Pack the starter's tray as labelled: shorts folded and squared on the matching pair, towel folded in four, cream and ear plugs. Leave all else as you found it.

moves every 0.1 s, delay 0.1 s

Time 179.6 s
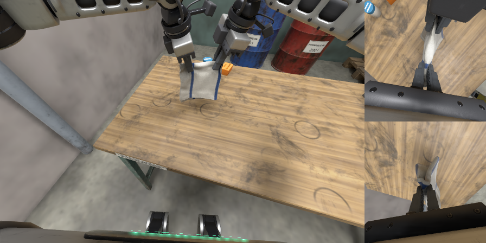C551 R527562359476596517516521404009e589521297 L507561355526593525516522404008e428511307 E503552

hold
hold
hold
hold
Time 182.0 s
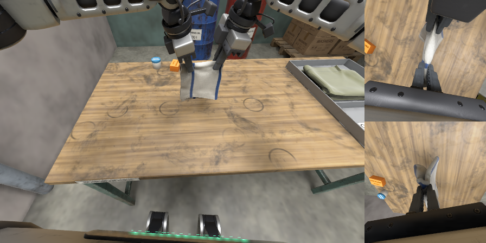C551 R527562359476596517517522404009e589521297 L507561355526593526517522404008e429511307 E503552

B500500428
B500500425
L500500500 B500500422
R502500500 B500500420
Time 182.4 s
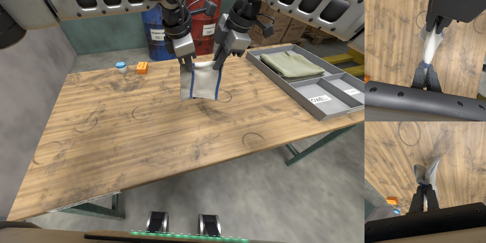C551 R527562359476596517517522404009e589521297 L507561355526593526517522404008e429511307 E503552

B500500418
B500500417
B500500416
B500500415
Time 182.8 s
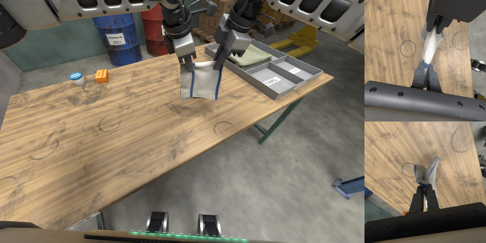C551 R527562359476596517517522404009e589521297 L507561355526593526517522404008e429511307 E503552

B500500414
B500500415
B500500416
R501500500500501499500 B500500416
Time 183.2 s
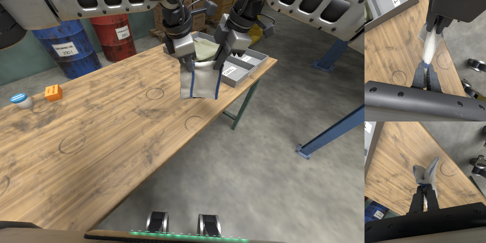C551 R527562359476596517517522404009e589521297 L507561355526593526517522404008e429511307 E503552

B500500417
B500500419
R500500500 B500500421
B500500423
